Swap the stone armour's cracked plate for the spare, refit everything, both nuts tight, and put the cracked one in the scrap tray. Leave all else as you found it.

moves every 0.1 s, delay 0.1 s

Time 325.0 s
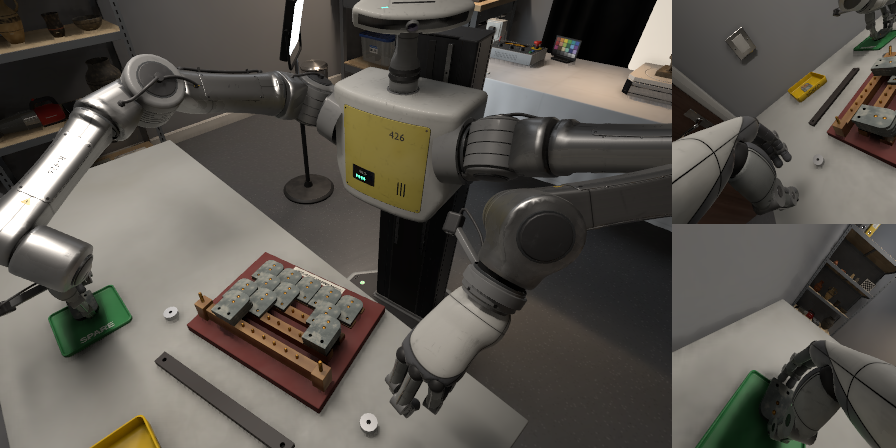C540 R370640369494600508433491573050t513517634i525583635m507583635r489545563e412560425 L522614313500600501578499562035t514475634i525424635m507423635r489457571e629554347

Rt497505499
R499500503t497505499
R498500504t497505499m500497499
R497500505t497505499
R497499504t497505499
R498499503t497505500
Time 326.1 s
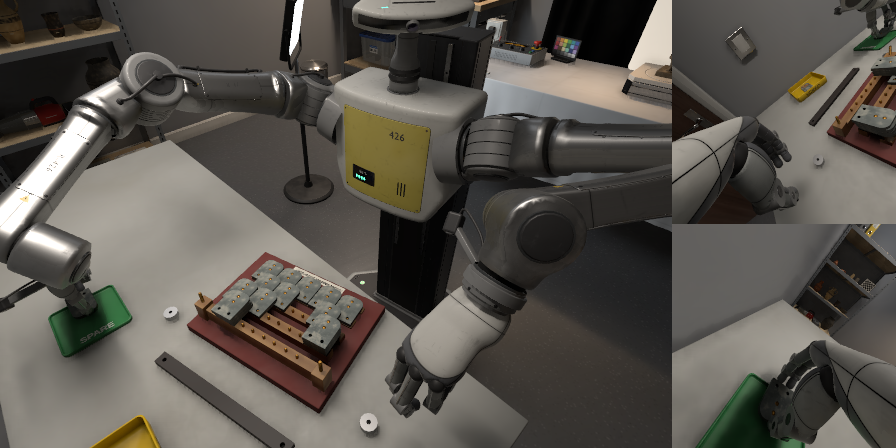C540 R369639370494600508433491573047t513519634i526582636m507582635r489545563e411560426 L522614313500600501578499562035t514475634i525424635m507423635r489457571e629554347

R500502502499500499500t500505499
R499502502498500498500t500503500r500500501
R499503502498500498500i500498500
Rt500501500m500498500r500499502
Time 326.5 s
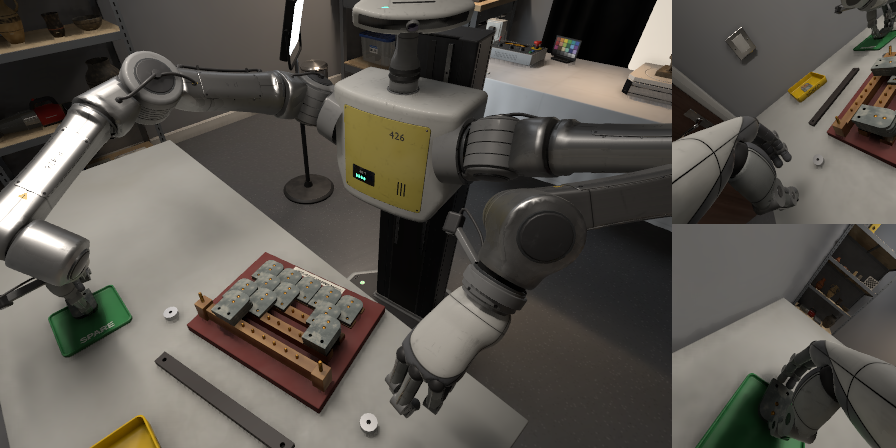C540 R369639371497600505432494573046t513519634i525582636m507581635r489545564e410560428 L522614314500600501578499562035t514475634i525424635m507423635r489457571e629554347

Rm500499500r500499502
R500502501500500500500t500501500r500499503
Ri500499499
Rr500500502
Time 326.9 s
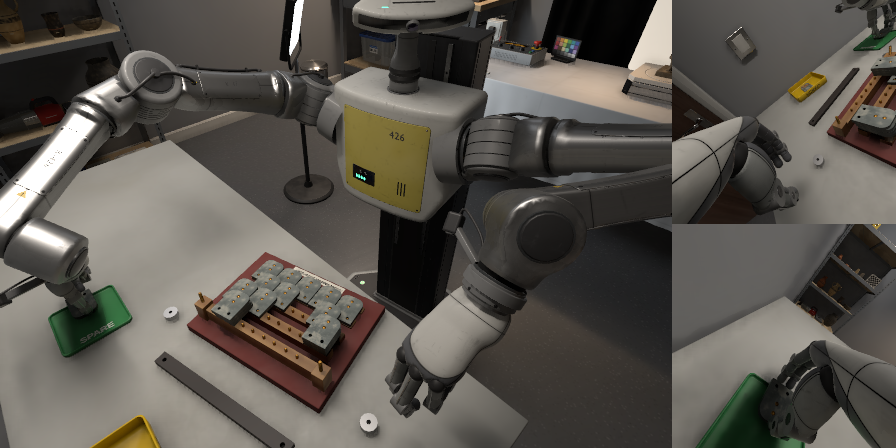C540 R369640371497600505432495573046t513519634i526582635m507582636r489544567e410560428 L522614313500600501578499562035t514475634i525424635m507423635r489457571e629554347

Rt500499500i500501500m500501500r500500502
Rt499496500i500504500m500504500r500500503
Rt499494500i500506500m500507500r500499503
Rt499493500
Rt499492500i500503500
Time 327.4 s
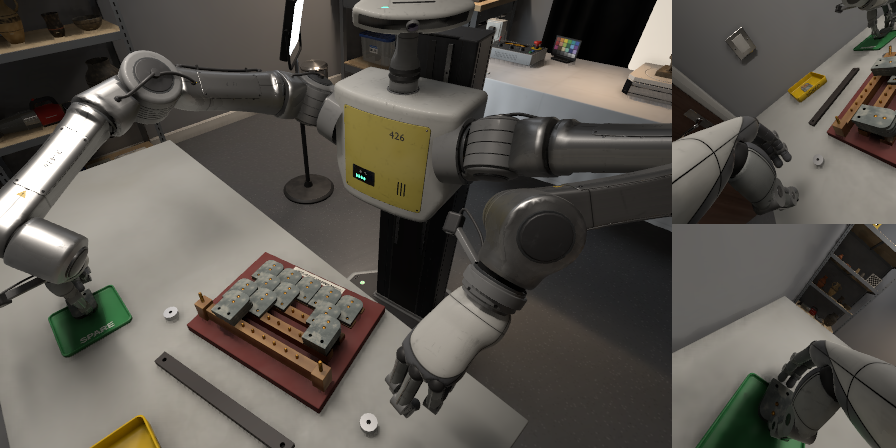C540 R369640371497600505432495573053t513518634i526587635m507587636r489543571e410560428 L522614313500600501578499562035t514475634i525424635m507423635r489457571e629554347

Rt499493500
Rt500497500
Rt500501500
hold
